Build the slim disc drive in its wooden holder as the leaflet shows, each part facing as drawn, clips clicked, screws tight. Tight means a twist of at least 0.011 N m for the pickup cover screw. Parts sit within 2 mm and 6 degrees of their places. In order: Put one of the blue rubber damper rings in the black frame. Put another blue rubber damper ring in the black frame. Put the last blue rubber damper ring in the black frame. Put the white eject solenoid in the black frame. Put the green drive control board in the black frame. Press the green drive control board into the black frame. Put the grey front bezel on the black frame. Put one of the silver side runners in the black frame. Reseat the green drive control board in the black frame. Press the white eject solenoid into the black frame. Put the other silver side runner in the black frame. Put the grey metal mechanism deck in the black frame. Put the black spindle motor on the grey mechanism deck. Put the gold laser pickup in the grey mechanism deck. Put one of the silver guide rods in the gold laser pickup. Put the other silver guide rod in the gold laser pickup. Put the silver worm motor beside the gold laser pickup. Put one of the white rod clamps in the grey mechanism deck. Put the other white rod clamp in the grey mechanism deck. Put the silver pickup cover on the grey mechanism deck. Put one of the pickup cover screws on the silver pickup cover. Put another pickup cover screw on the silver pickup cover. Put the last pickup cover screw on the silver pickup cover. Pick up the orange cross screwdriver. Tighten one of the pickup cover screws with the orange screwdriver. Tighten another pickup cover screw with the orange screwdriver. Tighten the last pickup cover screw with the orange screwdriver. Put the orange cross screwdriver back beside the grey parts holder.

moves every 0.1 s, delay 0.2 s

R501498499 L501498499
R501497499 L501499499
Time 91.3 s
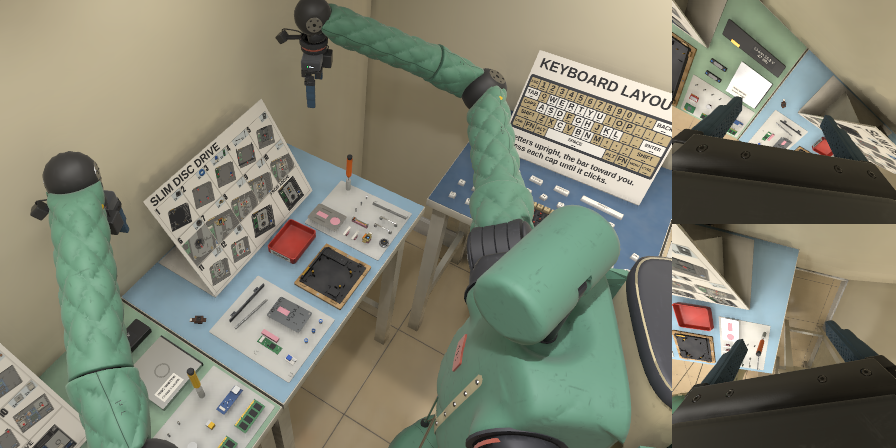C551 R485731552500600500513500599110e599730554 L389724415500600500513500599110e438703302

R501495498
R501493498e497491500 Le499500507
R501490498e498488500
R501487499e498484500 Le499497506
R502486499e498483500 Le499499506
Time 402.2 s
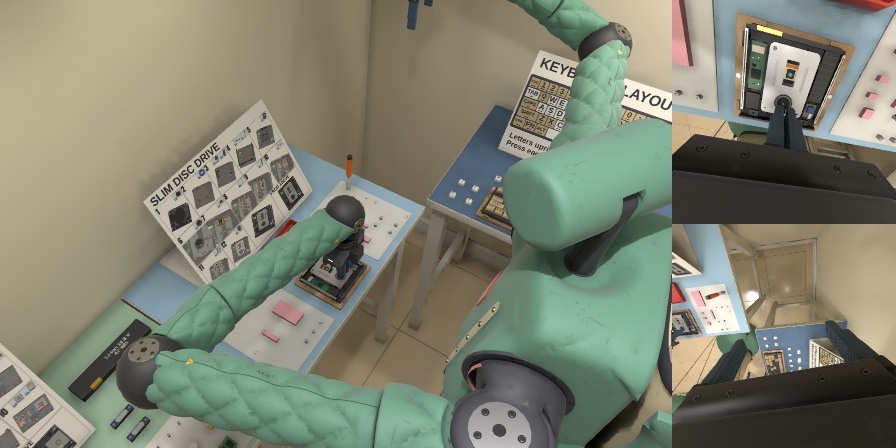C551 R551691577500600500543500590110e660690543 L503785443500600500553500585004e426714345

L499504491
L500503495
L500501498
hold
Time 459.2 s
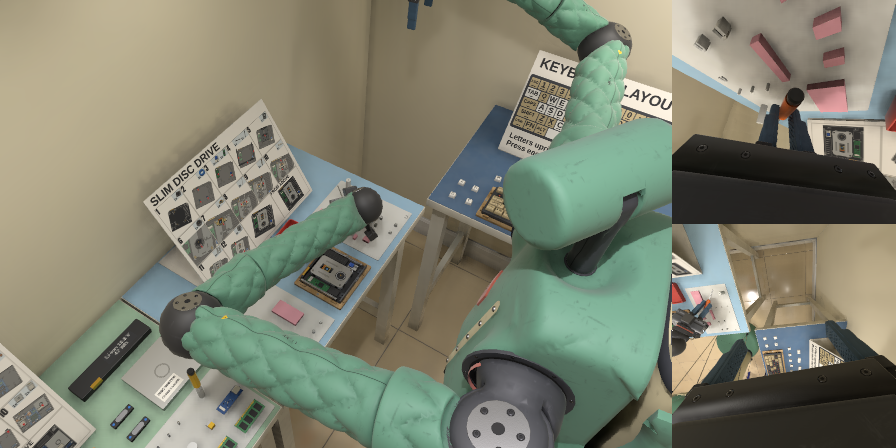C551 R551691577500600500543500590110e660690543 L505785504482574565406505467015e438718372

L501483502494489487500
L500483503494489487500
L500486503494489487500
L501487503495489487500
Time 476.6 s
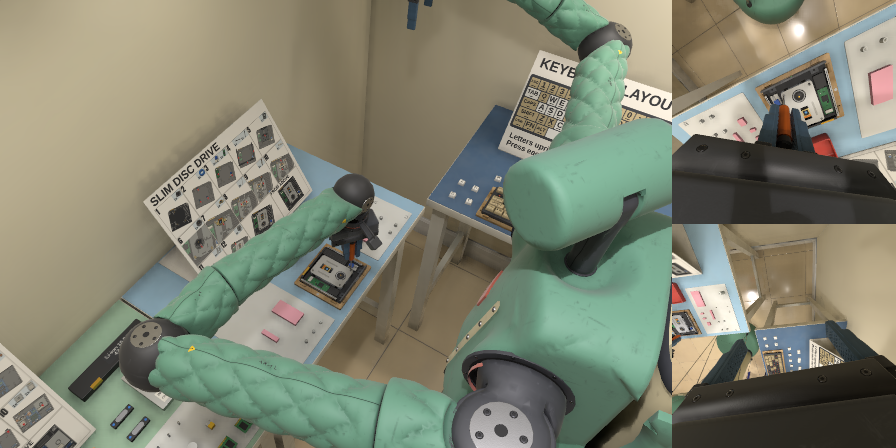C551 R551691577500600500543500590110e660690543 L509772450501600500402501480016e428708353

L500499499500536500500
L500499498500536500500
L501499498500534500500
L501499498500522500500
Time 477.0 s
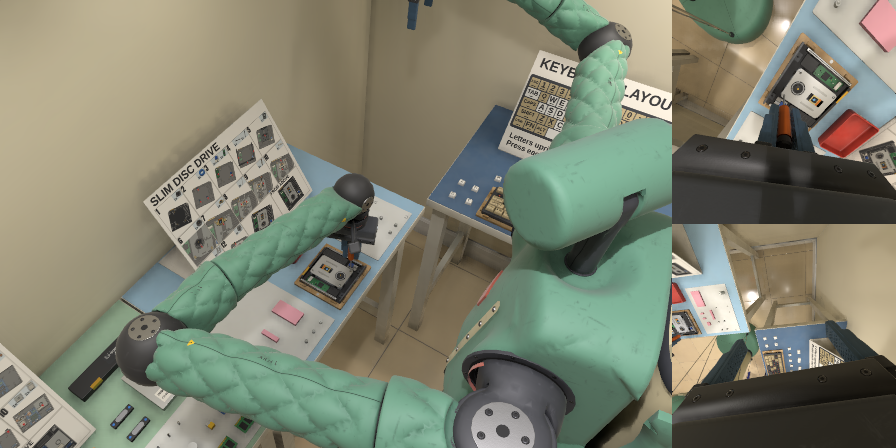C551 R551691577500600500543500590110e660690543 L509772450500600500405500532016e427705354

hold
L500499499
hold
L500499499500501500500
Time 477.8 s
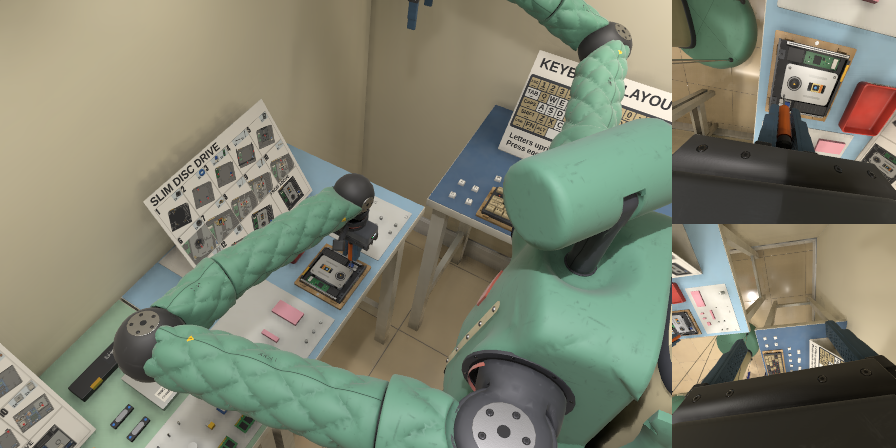C551 R551691577500600500543500590110e660690543 L509772450500600500420500560016e427702354

L501501499500540500500
L501501499500541500500
L501501499501540500500
L501501499501540500500
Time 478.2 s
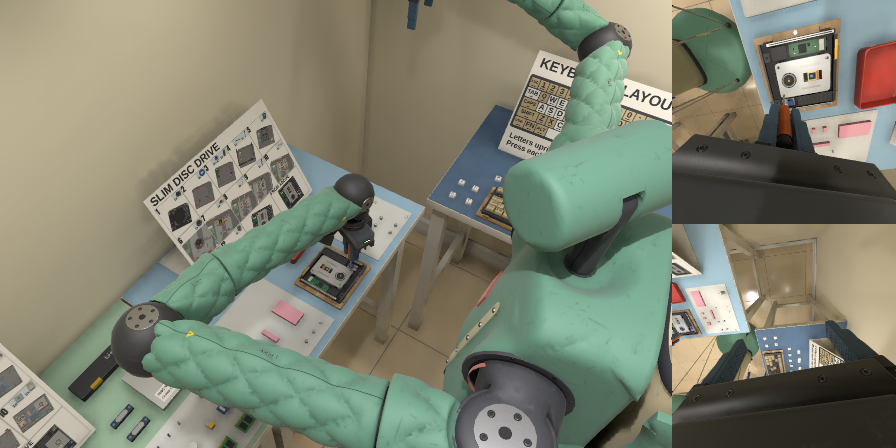C551 R551691577500600500543500590110e660690543 L509772450500600499457500590016e427699355

L501501499500541500500
L500501499500542500500
L500501499500541500500e502494505
L501501499501538500500e502494505
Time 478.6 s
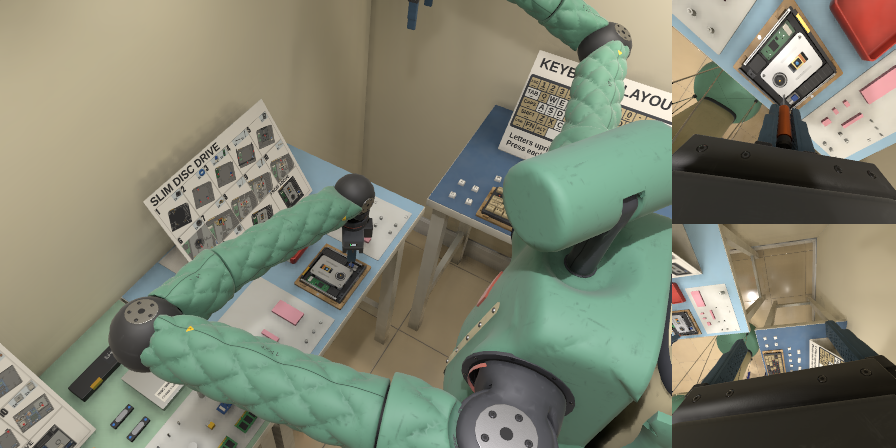C551 R551691577500600500543500590110e660690543 L509772450500600500514500599016e427696356

L501501499501525501500
L501501499500510500500
L500501499500502500500
hold
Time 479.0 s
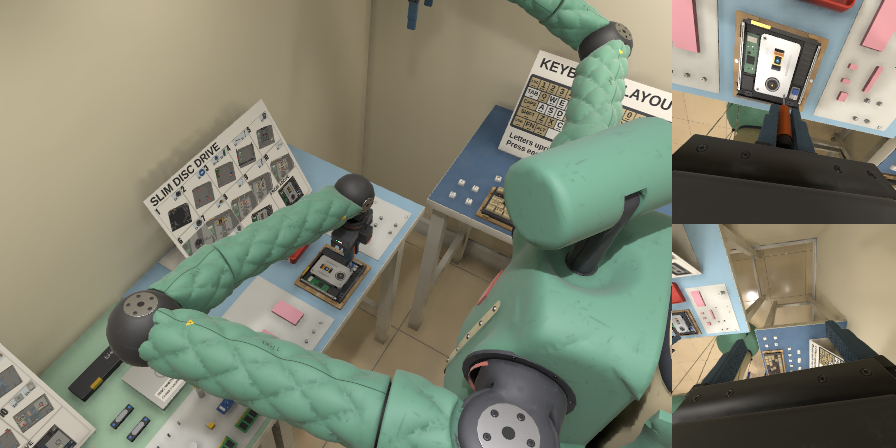C551 R551691577500600500543500590110e660690543 L509772450500600500553500585016e427693356

L501501499500502500500
L501501499500515501500
L501501498500530501500
L501501498500538500500
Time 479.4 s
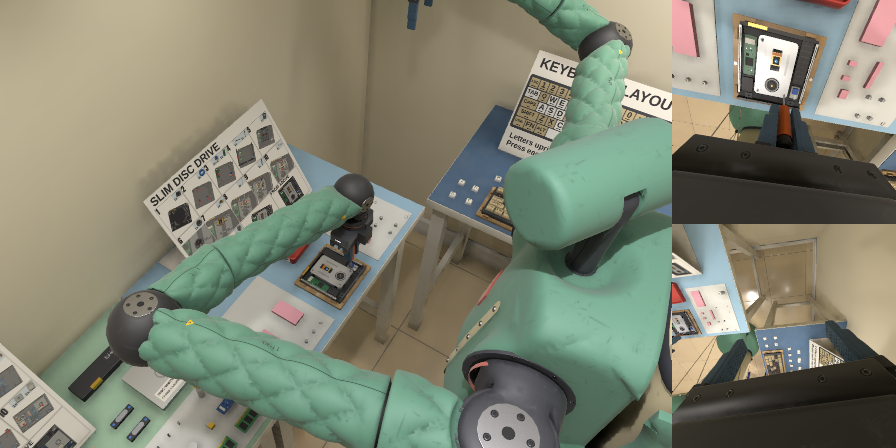C551 R551691577500600500543500590110e660690543 L509772450500600500558500582016e427693357

L501501498500539500500
L500501498500540500500
L500501498500540500500
L500501498500540500500
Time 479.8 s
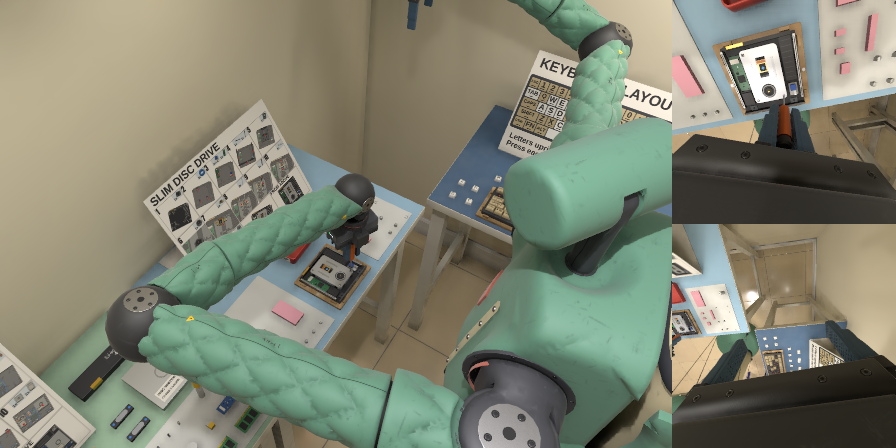C551 R551691577500600500543500590110e660690543 L509772450500600500591500541016e427690357

L501501498500540501500
L501501498500539501500
L501501498500537501500
L500501498499524500500
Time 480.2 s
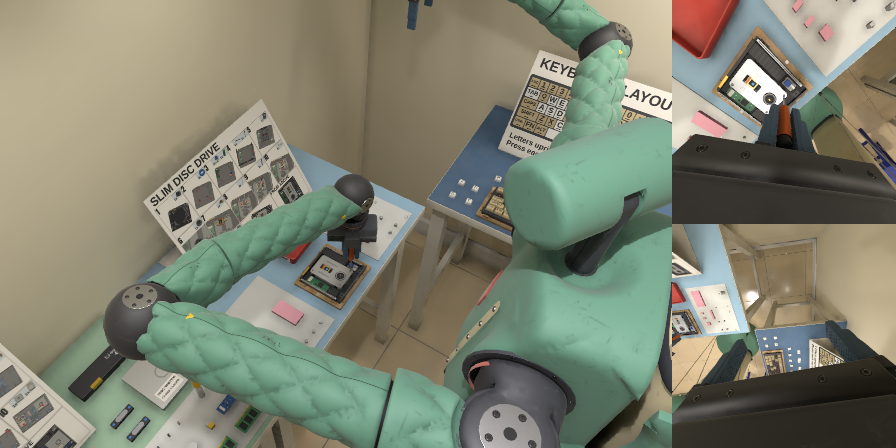C551 R551691577500600500543500590110e660690543 L509772450500600501599500484016e428688357

hold
hold
hold
L500498498
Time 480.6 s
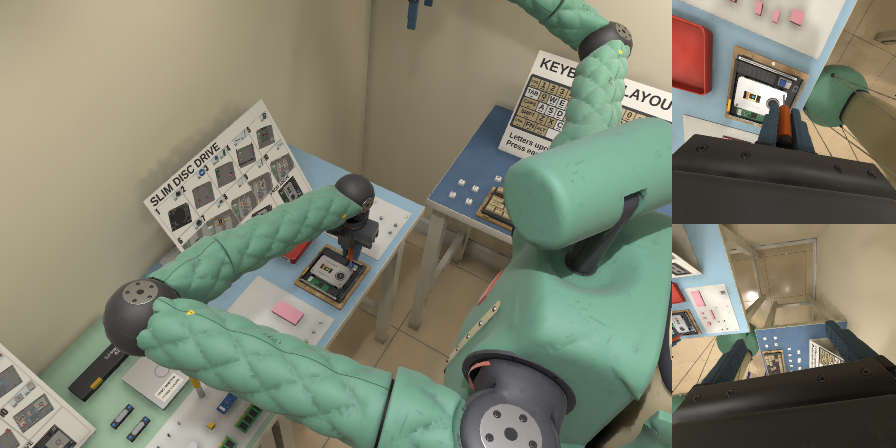C551 R551691577500600500543500590110e660690543 L509772450500600500590500457016e428687357

L500496498500499500500
L500496499500494500500e502499504
L501497499500486501500e502499506
L502498499500470500500e502505505
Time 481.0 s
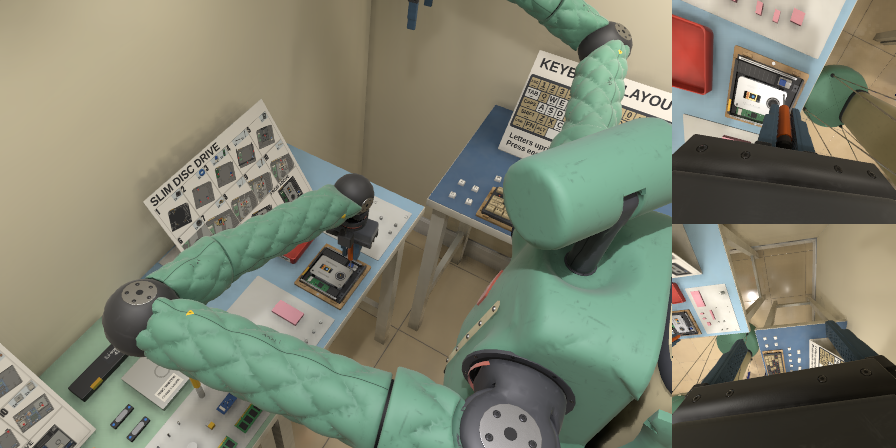C551 R551691577500600500543500590110e660690543 L508771450500600500592500460016e428686357

L501498499500454500500e500508502
L500501498500446500500e500513501
L500498499500444500500e500510501
L500497499500445500500
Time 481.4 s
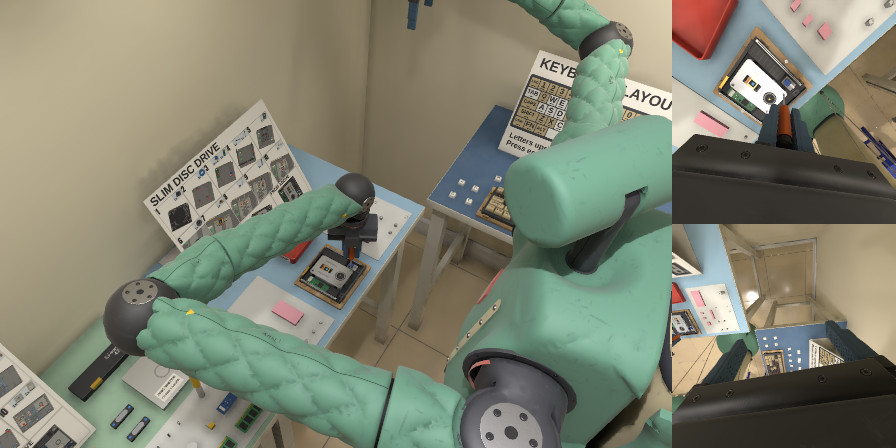C551 R551691577500600500543500590110e660690543 L509772450500600500599500517016e428688357

L501499499500444500500
L501499499500444500500
L501499498500444500500
L500499499501445500500
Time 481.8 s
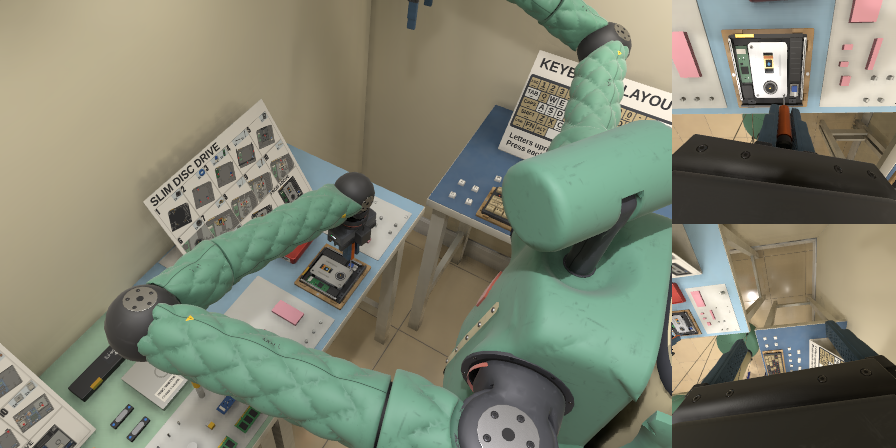C551 R551691577500600500543500590110e660690543 L509771450500600500557500582016e427692357

L500499499501445500500
L501499499500444500500
L501499498500445500500
L501499499500444500500
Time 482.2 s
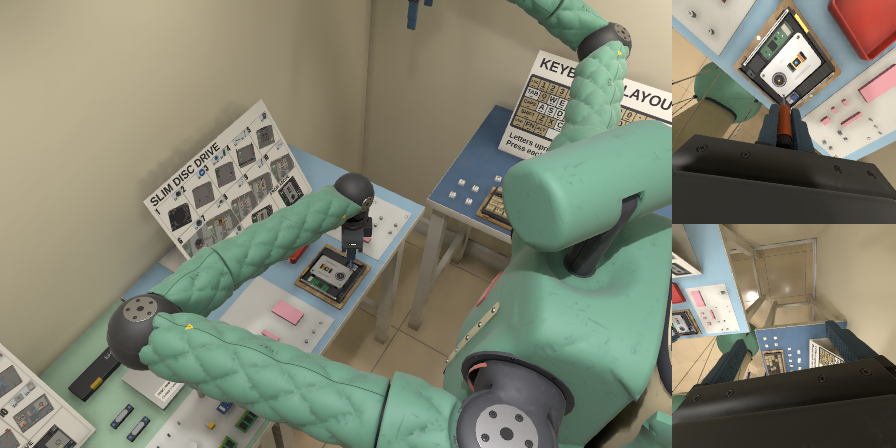C551 R551691577500600500543500590110e660690543 L509771450500600500480500598016e427696355

L501498499500445500500
L500499498500446500500e502511501
L500498498500445501500
L501498498500444501500
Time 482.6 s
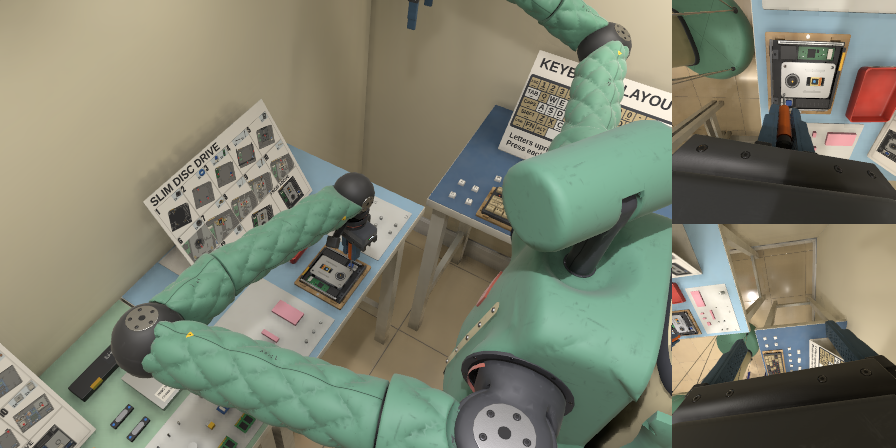C551 R551691577500600500543500590110e660690543 L509771450500600500416500554016e427701354

L501499499500444500500
L500499499500445500500
L500499499500446500500
L501499499500445500500e502514501
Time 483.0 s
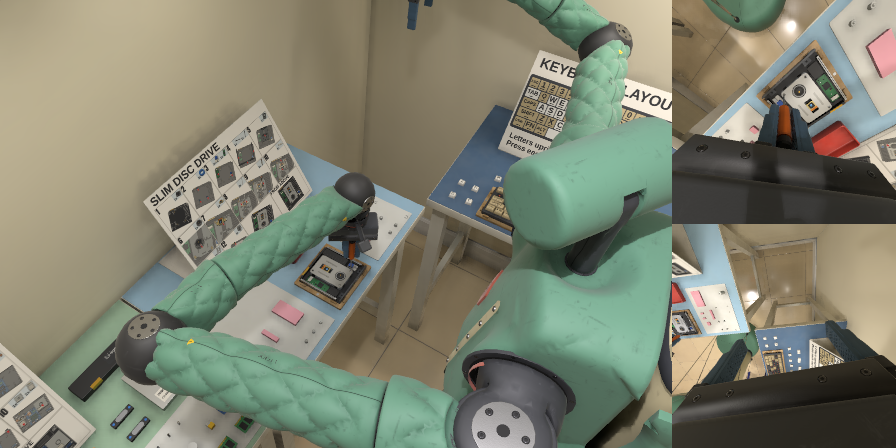C551 R551691577500600500543500590110e660690543 L509771450500600500401500486016e427705354

L501499499500444500500
L501499498500445501500
L500498499500444501500
L500498499500445500500
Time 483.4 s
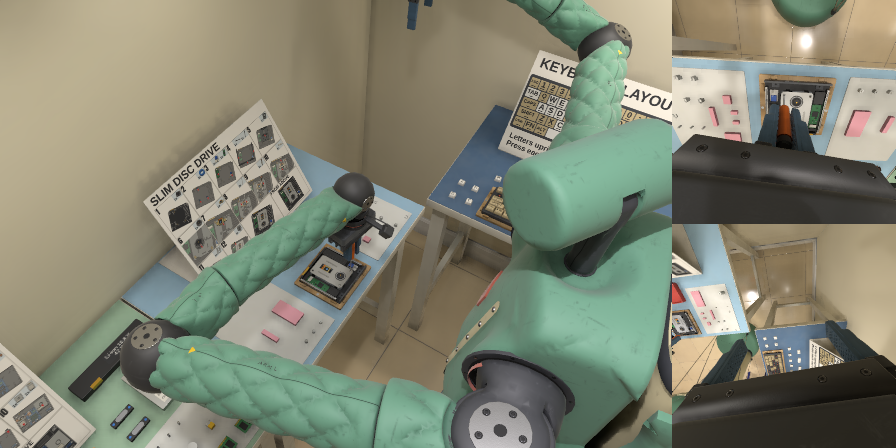C551 R551691577500600500543500590110e660690543 L509771450500600500450500414016e428713353

L501499498500444500500
L501499498500445500500
L501499499500448500500e504516501
L500498499500466500500
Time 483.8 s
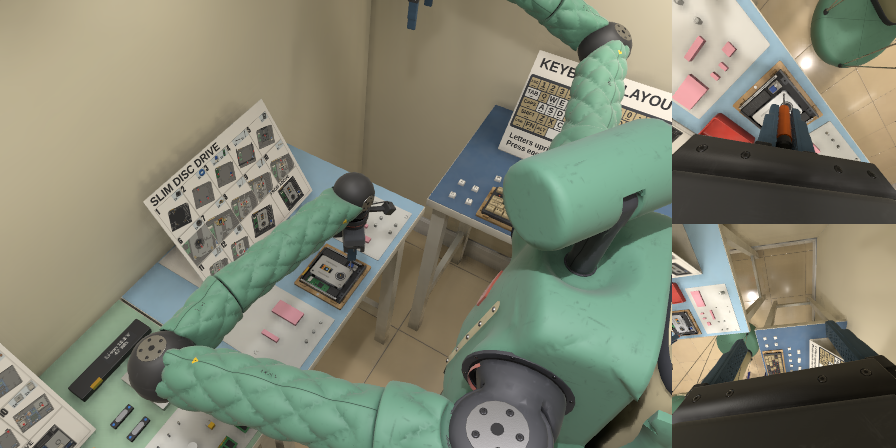C551 R551691577500600500543500590110e660690543 L509771450500600500526500403016e430720352

L500498499500488500500
hold
hold
L501501499
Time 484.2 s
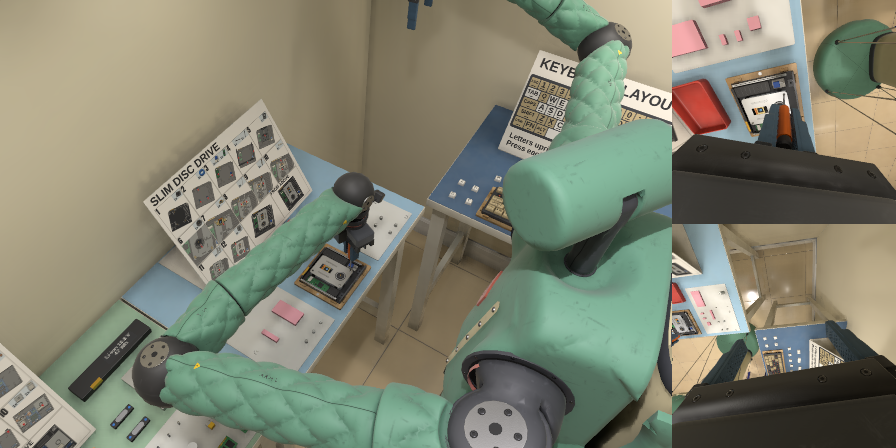C551 R551691577500600500543500590110e660690543 L509771450500600500554500416016e430722351

L501502499
L501502499500506500500
L501502499500513500500
L501502499501522500500
